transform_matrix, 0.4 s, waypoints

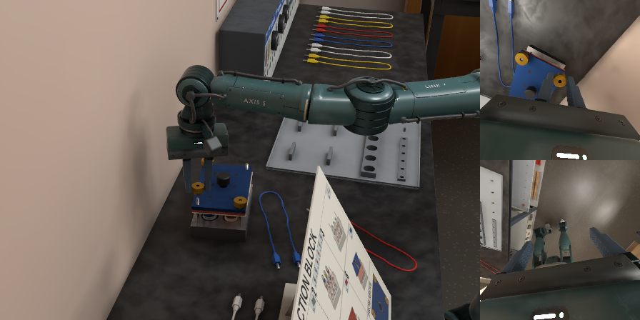R 382 -165 327, 0 0 -100, 0 -100 0, 110. L 213 805 130, 0 0 -100, 20 98 0, 25. Base. Camera -882 1143 889, 79 -31 -52, -35 -94 2
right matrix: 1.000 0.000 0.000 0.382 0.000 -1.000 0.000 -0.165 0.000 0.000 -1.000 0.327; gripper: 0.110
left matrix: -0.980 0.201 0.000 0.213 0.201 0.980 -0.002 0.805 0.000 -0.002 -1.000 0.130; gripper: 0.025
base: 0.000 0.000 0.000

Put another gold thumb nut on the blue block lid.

left matrix: -0.980 0.200 0.001 0.221 0.200 0.980 -0.002 0.803 -0.001 -0.001 -1.000 0.113; gripper: 0.018
